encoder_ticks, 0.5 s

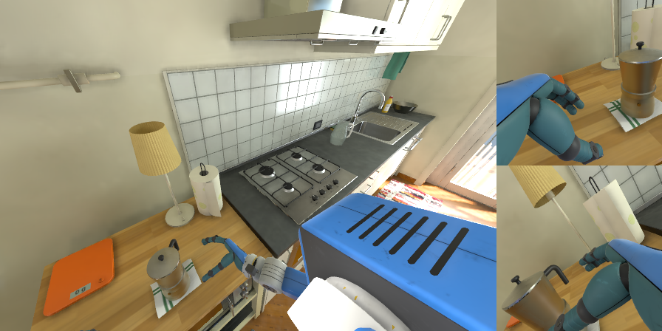R joints -26 32 -24 123 9 -5 91, 410 -104 146, 41 89 -21, 91 -42 0, 96, tips 15 -12 123, 21 105 124, 4 106 125. L joints -27 30 -1 141 42 -59 25, 367 188 153, 8 -50 -86, -100 0 -9, 60, tips 15 -9 125, 21 -84 126, 4 -84 125. Torso joints 804. Base. Head -38 36. Camera 120 -54 710, 64 -50 -59, -62 -79 0
1753,2410,1773,3451,2149,1986,3082,96,15,-12,123,21,105,124,4,106,125,1743,2394,2039,3650,2529,1375,2335,60,15,-9,125,21,-84,126,4,-84,125,804,0,0,2048,1616,2458

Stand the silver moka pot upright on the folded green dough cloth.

1742,2431,1788,3481,2162,1977,3089,96,15,-12,123,21,105,124,4,106,125,1743,2394,2039,3650,2528,1375,2335,60,15,-9,125,21,-84,126,4,-85,125,804,0,0,2048,1616,2458
